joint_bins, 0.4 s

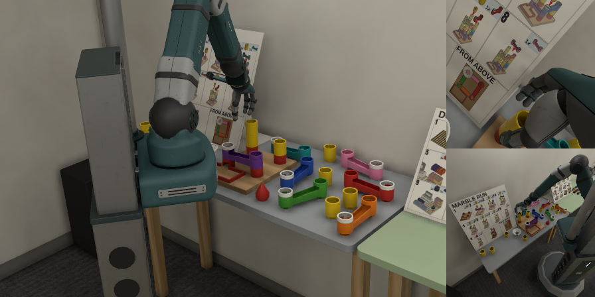R joints -61 29 116 -2 17, 309 493 166, -14 11 -98, 68 74 -1, 56, tips 15 11 124, 21 82 125, 4 82 125. Torso joints 605. Base. Camera -5 -1347 855, 12 91 -40, 99 -16 -6

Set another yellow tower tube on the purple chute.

94 138 113 132 139 150 128 128 128 128 128 128 128 128 128 128 128 128 128
